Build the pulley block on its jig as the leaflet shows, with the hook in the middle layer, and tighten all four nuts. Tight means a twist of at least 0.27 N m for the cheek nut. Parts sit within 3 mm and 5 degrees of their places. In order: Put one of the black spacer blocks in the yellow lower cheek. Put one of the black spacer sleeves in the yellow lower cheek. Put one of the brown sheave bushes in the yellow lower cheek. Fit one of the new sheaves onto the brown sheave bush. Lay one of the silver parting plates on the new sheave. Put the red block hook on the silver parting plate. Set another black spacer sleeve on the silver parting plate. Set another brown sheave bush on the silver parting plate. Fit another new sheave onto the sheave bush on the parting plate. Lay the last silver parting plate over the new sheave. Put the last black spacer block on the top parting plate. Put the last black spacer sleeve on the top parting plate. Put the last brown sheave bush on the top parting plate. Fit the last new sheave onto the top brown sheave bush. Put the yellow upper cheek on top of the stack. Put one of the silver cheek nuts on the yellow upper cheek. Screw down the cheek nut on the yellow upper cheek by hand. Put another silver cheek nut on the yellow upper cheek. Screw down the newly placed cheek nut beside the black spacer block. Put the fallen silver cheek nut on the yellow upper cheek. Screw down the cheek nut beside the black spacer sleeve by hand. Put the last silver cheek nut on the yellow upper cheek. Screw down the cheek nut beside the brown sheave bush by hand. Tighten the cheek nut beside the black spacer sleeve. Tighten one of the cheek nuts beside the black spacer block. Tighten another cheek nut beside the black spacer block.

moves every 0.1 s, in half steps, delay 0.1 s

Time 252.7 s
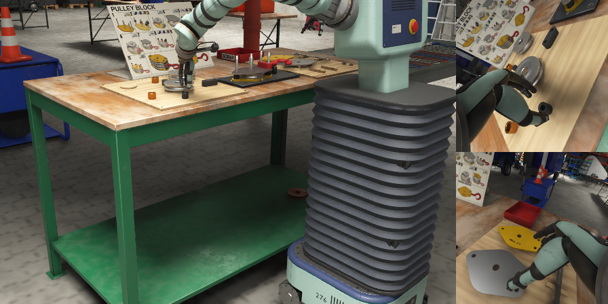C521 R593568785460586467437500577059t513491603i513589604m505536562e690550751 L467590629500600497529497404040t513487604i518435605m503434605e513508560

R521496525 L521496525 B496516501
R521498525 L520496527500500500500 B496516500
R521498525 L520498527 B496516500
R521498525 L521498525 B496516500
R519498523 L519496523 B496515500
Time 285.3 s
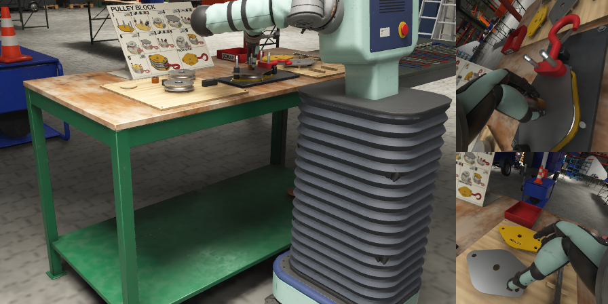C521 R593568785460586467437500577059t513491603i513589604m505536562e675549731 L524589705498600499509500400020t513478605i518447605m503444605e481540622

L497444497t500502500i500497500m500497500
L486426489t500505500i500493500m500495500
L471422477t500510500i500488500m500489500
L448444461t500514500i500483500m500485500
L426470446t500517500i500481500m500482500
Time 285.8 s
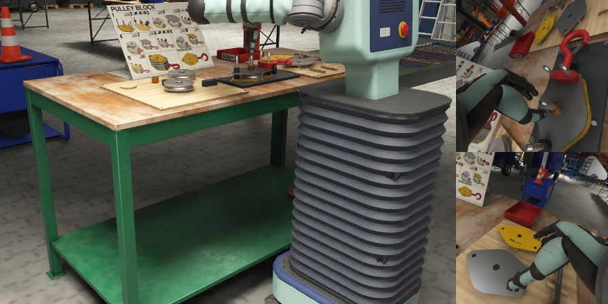C521 R593568785460586467437500577059t513491603i513589604m505536562e675549731 L521574703498600500509500400031t512483605i518440605m503438605e479530619

L417488435t500518500i500481500m501481500
L415494433t500519498i500484499m501481499
L415498435498500500500t500518495i500483495m501481496
L414500437t500517493i500482492m500482492
L414500439t499518490i500481489m500482489
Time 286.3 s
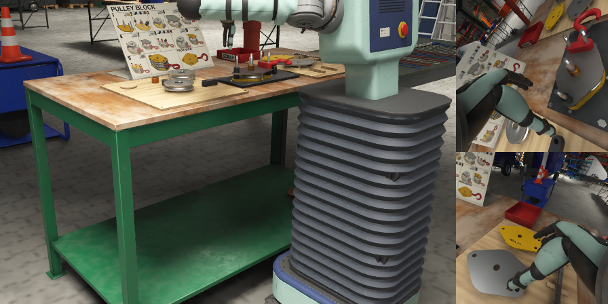C521 R593568785460586467437500577059t513491603i513589604m505536562e675549731 L499570687498600500509500400081t512509603i518413604m504410604e473526594

L415502441499498498500t498514491i500486490
L415502441i500492494
L413504441t501504496
L415512441
L418520440
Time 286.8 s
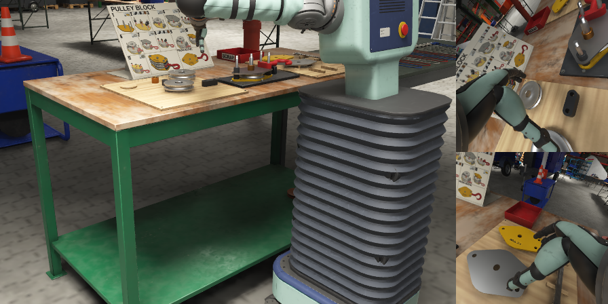C521 R593568785460586467437500577059t513491603i513589604m505536562e675549731 L475571671500600499510499400081t511528592i518393593m504392593e475522574

L423532443
L434544450498500500500
L453550464
L474546480
L490528489
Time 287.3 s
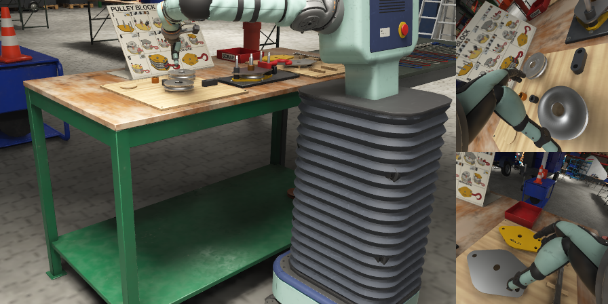C521 R593568785460586467437500577059t513491603i513589604m505536562e675549731 L455583657501600498510498400081t513529592i518393592m504392593e478526566

hold
hold
hold
hold
hold
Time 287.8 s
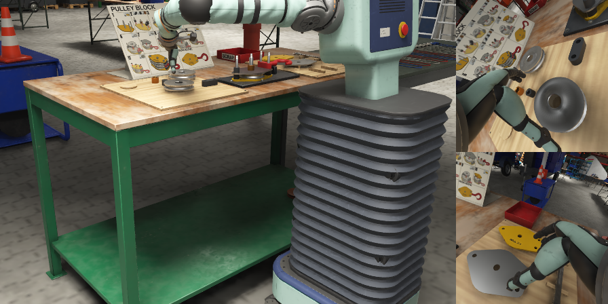C521 R593568785461586467437500577059t513491603i513589604m505536562e675549731 L454586656500600498510498400081t513529592i518393592m504392593e478526566

hold
L502498500
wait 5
L511508498
L520524501
L520538503e499512506
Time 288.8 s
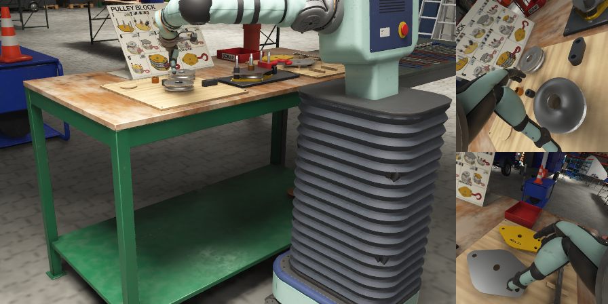C521 R593568785460586467437500577059t513491603i513589604m505536562e675549731 L455587657500600498510498400081t513529592i518393592m504392593e477527566

L516546504e495518513
L510540500
L504530499
L500512498
hold
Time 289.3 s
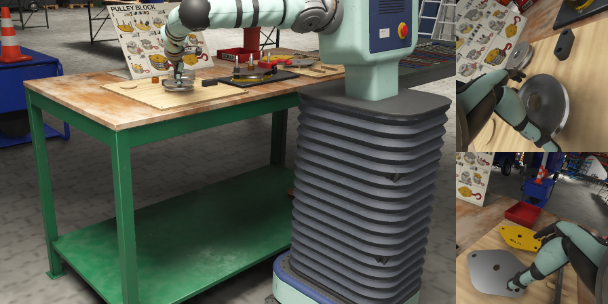C521 R593568785460586467437500577059t513491603i513589604m505536562e675549731 L458598657500600498510498400081t513529592i518393592m504392593e477530568

hold
hold
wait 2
Lt500497502i500503502m500503502
Lt500492506i500508506m500509506
Lt500488508i500512508m500512508
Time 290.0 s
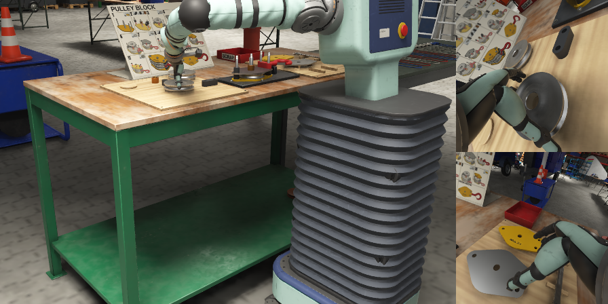C521 R593568785460586467437500577059t513491603i513589604m505536562e675549731 L458598657500600498510498400081t513528592i518394593m504392593e477531568

Li500511508m500512508
Lt500502500i500512507m500511507
Lt500506495i500499499m500511504
Lt500499500i499506502m500500499
Lt500495502m500496497
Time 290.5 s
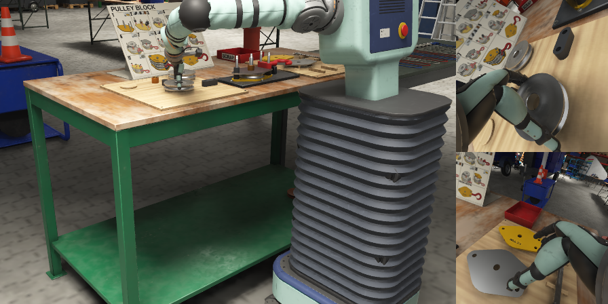C521 R593568785460586467437500577059t513491603i513589604m505536562e675549731 L458598657500600498510498400081t513525596i518404601m504407604e477531568

Lt500490506i499507503m500497499
Lt499493503i500505502m500502501
Lt499496502i500506503
hold
Li500508503
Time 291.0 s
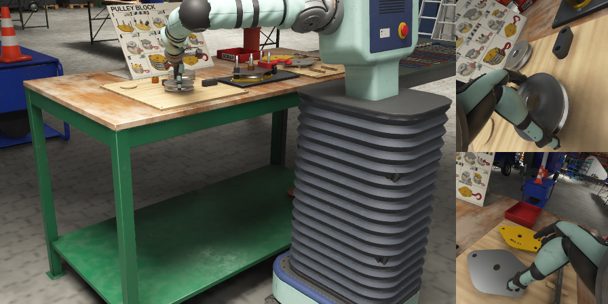C521 R593568785460586467437500577059t513491603i513589604m505536562e675549731 L458598657500600498510498400081t513519598i518405601m504406603e477531568

Lt499497501i500509504m500503501
Lt499496502i499510504
Lt499495502m500503501
Lt499494502i499512504
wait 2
Lt500493503m500504501
Lt499492503i500512504
Lt499491503i500513504m500505501
L500498498t499489504
L500496498
Lt499488504i499514504m500506501
L502494499t500486504i499515504
L502490499
L500488498t500485505i499516505m500507501
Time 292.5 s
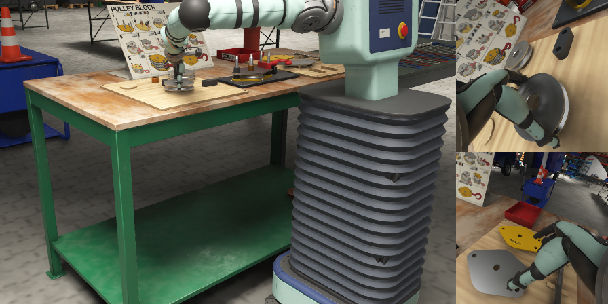C521 R593568785461586467437500577059t513491603i513589604m505536562e675549731 L458598657500600498510498400081t513518599i519406601m503407603e477530567

L502488499t499485505i499517505m500508501
L503488497t499484505i499518505
L503486497
L502478499
L500464500
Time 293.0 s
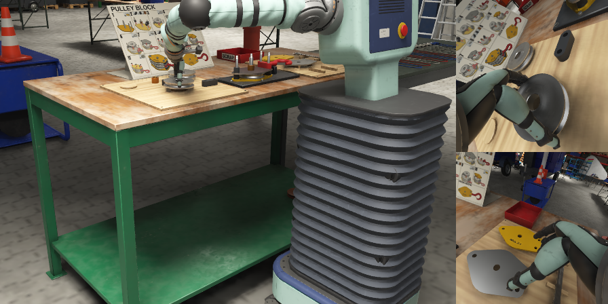C521 R593568785461586467437500577059t513491603i513589604m505536562e675549731 L458595657500600498510498400081t512519599i519406602m503408603e477529567

L503450503
L511436507
L525426516
L545422529
L564430542
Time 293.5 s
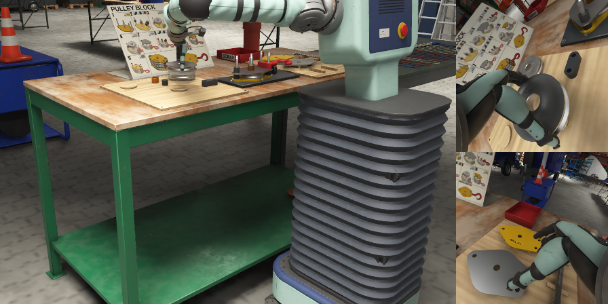C521 R593568785461586467437500577059t513491603i513589604m505536562e675549731 L464578661500600498510498400081t512519599i519407602m503408603e477522567

L578448551
L583468556
L585484559
L584490563
L585492565
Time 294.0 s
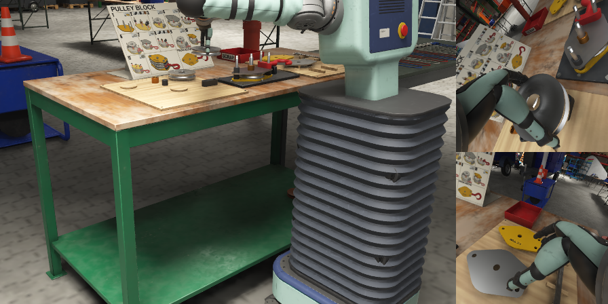C521 R593568785461586467437500577059t513491603i513589604m505536562e675549731 L484571675500600498510498401081t512519599i519407602m503408603e475523577

L586494563
L587494559
L587494557
L587492559i498517504m501508501
L581494556
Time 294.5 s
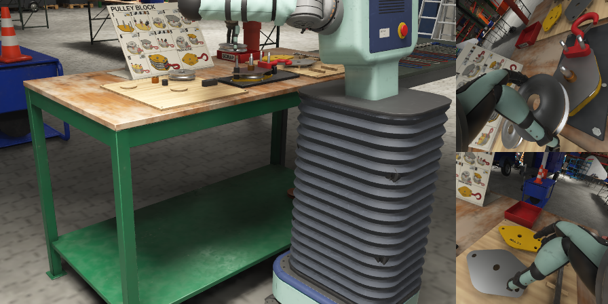C521 R593568785461586467437500577059t513491603i513589604m505536562e675549731 L507570693500600498510498401081t512519599i519407602m503408603e474527601

L571498547
L553506535
L535512525
L518510512
L506502501
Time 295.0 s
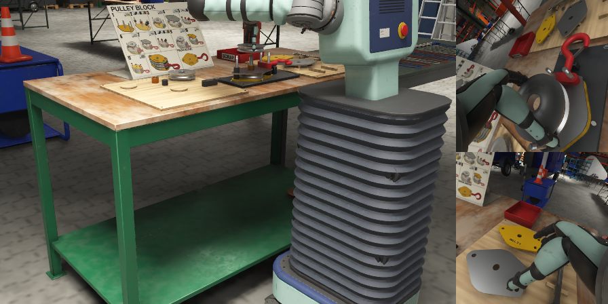C521 R593568785460586467437500577059t513491603i513589604m505536562e675549731 L523573704500600498510498401081t513519599i518407602m503408603e480530622

hold
L501496496
hold
Lt500484504i498517504m501508501
hold
L499494496
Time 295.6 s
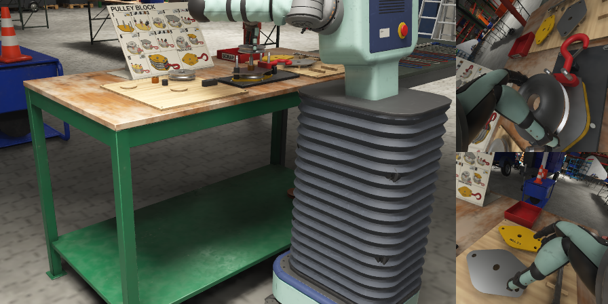C521 R593568785460586467437500577059t513491603i513589604m505536562e675549731 L523573704500600498510498400081t513519599i518407602m503408603e480530622

hold
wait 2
Lt498486504m502509502
hold
L499500496
L499512496499500504500
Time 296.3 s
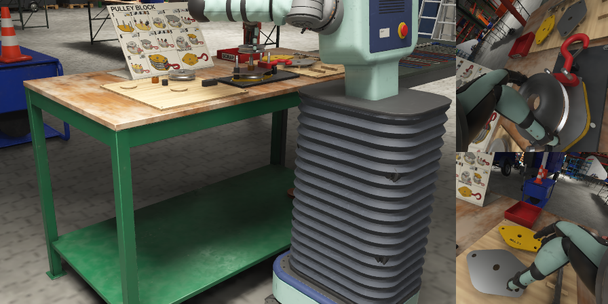C521 R593568785460586467437500577059t513491603i513589604m505536562e675549731 L523573704500600498510498400081t513518599i518407601m504407604e479530621

L500526498501500506500t497486504m501509501
L500536498
L501538496
L501532496
L501522496
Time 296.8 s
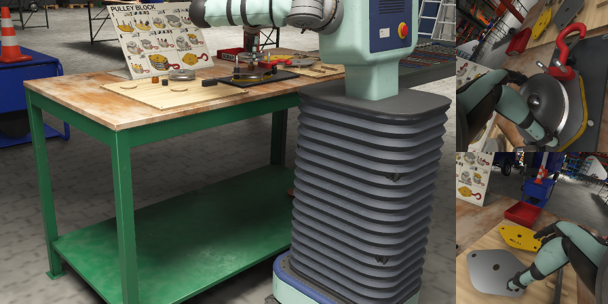C521 R593568785460586467437500577059t513491603i513589604m505536562e675549731 L523582704497600498510498400081t512519599i518407601m504408604e480535622

hold
L501498496
hold
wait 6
Lt499487504i499518505m500509501
hold
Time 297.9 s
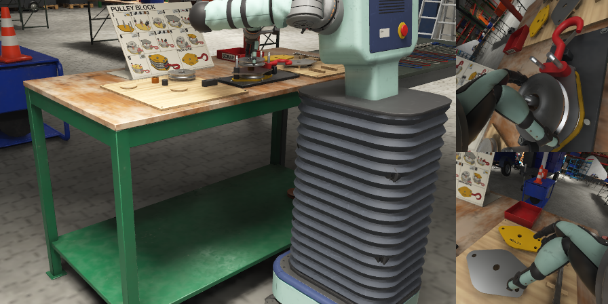C521 R593568785460586467437500577059t513491603i513589604m505536562e675549731 L523585704497600498510498400081t512519599i518407601m504408604e480537622

hold
L500496498499500504500
L500498500499500506500
L500502500
L500504500
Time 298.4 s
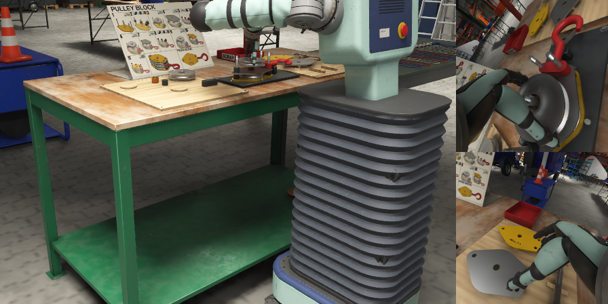C521 R593568785460586467437500577059t513491603i513589604m505536562e675549731 L523586704495600497510498400081t512519599i518407602m504408604e481537623

L499506498
L499506496
L500504498
L500504498
L501506496
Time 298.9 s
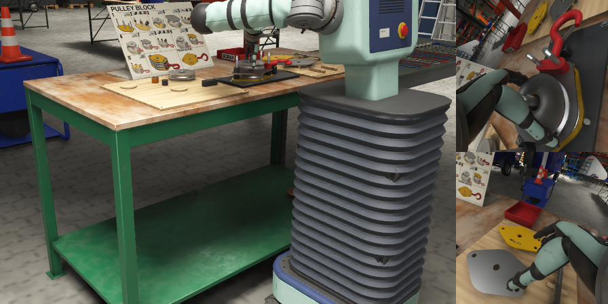C521 R593568785460586467437500577059t513491603i513589604m505536562e675549731 L523588705495600497510498401081t512519599i518407602m504408604e481539623

L501506496
L500504498
L500504498
L501504496
L501504496
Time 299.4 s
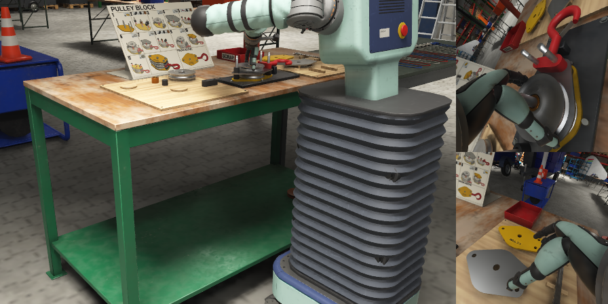C521 R593568785460586467437500577059t513491603i513589604m505536562e675549731 L523591705495600497510498400081t512519599i518407602m504408604e481541623

hold
L499494496
hold
Lt500488503i499519504
L500496498
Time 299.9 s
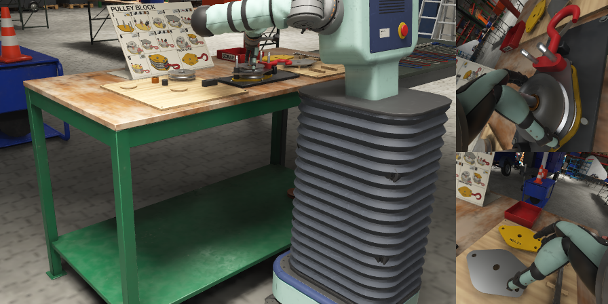C521 R593568785460586467437500577059t513491603i513589604m505536562e675549731 L523591705495600497510498401081t512519599i518407602m504408604e481541623

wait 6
Lt498489503m501509501
hold
hold
R493500486t500503501i500497501 L499494496502500500500t497489504i499516504m500508501
R484506472t500499500i500501500 L499492496t498496502i500506503m500503501
R475510457i500501500 L501488496t501500500i500499500m500499500
